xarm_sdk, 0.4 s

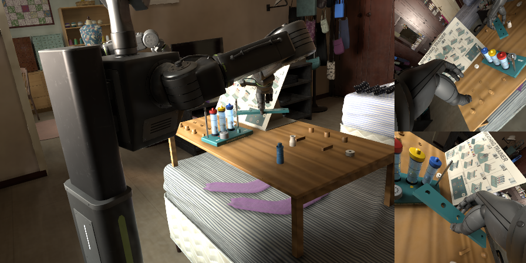R 589 -43 347, 0 -1 -100, 79 61 -1, 29, tips 13 18 104, 20 60 106, 5 60 105, -8 35 48, -18 35 43. L 479 305 482, 1 0 -100, -91 42 -1, 44, tips 12 -11 105, 20 -67 105, 5 -67 105, -8 -34 55, -18 -33 50. Base. Camera -429 -802 698, 63 71 -31, 72 -68 -10
right.set_servo_cartesian([589.0, -42.7, 347.0, -179.6, 0.6, 127.8])
right.set_gripper_position(305)
right.move_thumb(13.1, 18.1, 104.5)
right.move_index(19.5, 59.5, 105.5)
right.move_middle(4.7, 59.7, 105.2)
right.move_ring(-8.2, 35.3, 47.6)
right.move_little(-18.3, 34.9, 42.6)
left.set_servo_cartesian([479.0, 305.3, 481.8, -179.6, 0.1, -114.7])
left.set_gripper_position(460)
left.move_thumb(12.5, -10.8, 104.6)
left.move_index(20.4, -66.9, 105.4)
left.move_middle(5.0, -67.2, 105.4)
left.move_ring(-8.0, -33.7, 55.1)
left.move_little(-17.8, -32.5, 49.9)
base.move(0.0, 0.0, 0.0)

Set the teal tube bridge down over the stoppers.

right.set_servo_cartesian([567.2, 27.5, 375.2, -180.1, 0.4, 149.5])
right.set_gripper_position(147)
right.move_thumb(14.8, 36.3, 100.3)
right.move_index(18.5, 49.6, 103.3)
right.move_middle(4.5, 51.5, 102.8)
right.move_ring(-8.2, 36.2, 46.7)
right.move_little(-17.8, 34.1, 43.1)
left.set_servo_cartesian([479.0, 305.2, 481.8, -179.6, 0.1, -114.7])
left.move_thumb(12.5, -10.9, 104.6)
left.move_index(20.4, -66.2, 105.4)
left.move_middle(5.0, -67.3, 105.4)
left.move_little(-17.5, -32.5, 49.6)
